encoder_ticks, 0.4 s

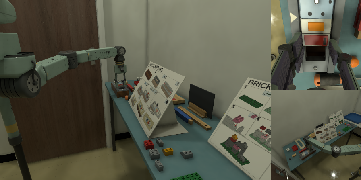R joints -71 96 90 51 85 93 109, 702 484 834, 0 0 -100, 100 2 0, 44. Torso joints 602. Base. Camera 463 -674 1184, 28 91 -32, 96 -29 -1
1241,3136,3077,2624,3020,3108,3286,44,602,0,0,2048

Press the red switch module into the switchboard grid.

1240,3137,3076,2628,3019,3109,3289,58,602,0,0,2048
